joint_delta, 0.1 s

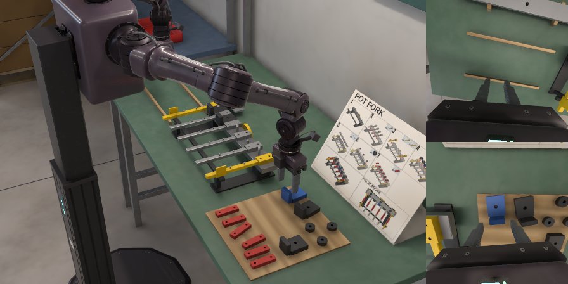R joints 92 70 -122 90 -60 0 -71, 432 -439 68, 0 0 -100, 1 -100 0, 60. L joints 97 76 -111 109 -76 -3 -56, 404 372 150, 0 0 -100, 1 -100 0, 31. Torso joints 858. Base. Camera -396 -1476 1084, 40 73 -55, 87 -50 -3

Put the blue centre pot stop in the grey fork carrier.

R497500500499503500500500 B500500500
